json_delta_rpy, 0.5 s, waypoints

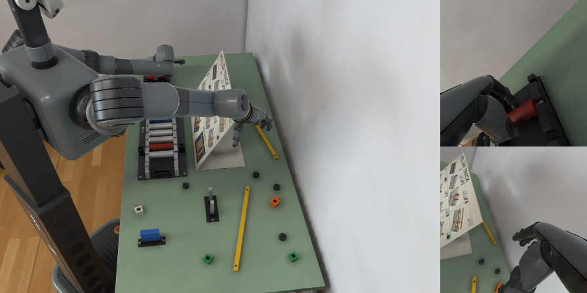R 409 -426 1093, 0 0 -100, 100 0 0, 96, tips 17 -13 122, 29 106 123, 6 107 125, -18 107 121. L 655 327 808, -19 18 -96, -45 -89 -7, 8, tips 15 -29 123, 25 -63 125, 6 -44 71, -13 -40 63. Base. Camera -292 -928 1932, 52 46 -72, 67 -74 1

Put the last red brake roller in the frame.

{"right": {"position": {"x": -0.3, "y": -0.2, "z": 0.1}}, "left": {"position": {"x": -0.5, "y": -0.7, "z": 17.4}, "rotation": {"roll": 0.0, "pitch": 0.0, "yaw": -0.2}, "grip": 0.00, "thumb": {"thumb_x": 2.9, "thumb_y": -18.7, "thumb_z": -6.2}, "index": {"index_x": -1.9, "index_y": 19.1, "index_z": -7.6}, "middle": {"middle_x": 0.0, "middle_y": -0.1, "middle_z": -5.4}, "ring": {"ring_x": 0.0, "ring_y": 0.0, "ring_z": -4.0}}}
